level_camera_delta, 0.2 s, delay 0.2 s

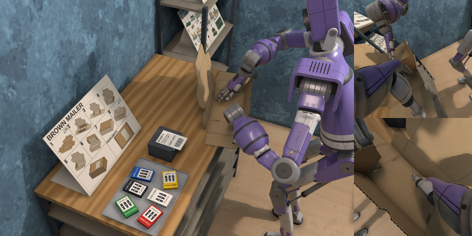R 304 1222 1452, 32 95 -2, -95 32 1, 30, tips 55 104 74, 27 144 97, 4 154 102, -18 145 97. L 256 1208 1205, -1 100 0, -20 0 -98, 96, tips 15 12 123, 21 -106 124, 4 -106 125, -13 -106 122. Base. Camera 2067, 0 68 73, 100 0 0

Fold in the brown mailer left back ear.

R509512500499500488485t500500500i499500500m502475520r500500500 L470498482500500499500t500500500i500500500m500500500r500500500 B500500500
